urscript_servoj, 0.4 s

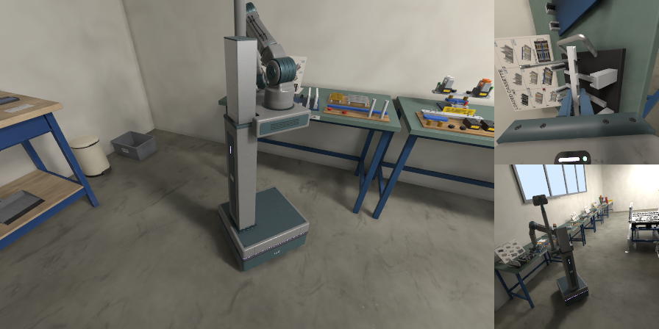R joints -97 51 -23 127 31 -41 106, 286 483 94, 62 53 -58, -43 -38 -82, 12. Torso joints 612. Base. Camera -560 -919 569, 36 74 -57, 90 -44 0
servoj([-1.6875, 0.8917, -0.3933, 2.2213, 0.5420, -0.7202, 1.8431])
rq_move(228)
set_torso([0.612])
set_base([0.000, 0.000, 0.0000])

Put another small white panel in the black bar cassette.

servoj([-1.7079, 0.7069, -0.4549, 2.2356, 0.5245, -0.4408, 1.7477])
rq_move(254)
set_base([0.000, 0.000, -0.0001])
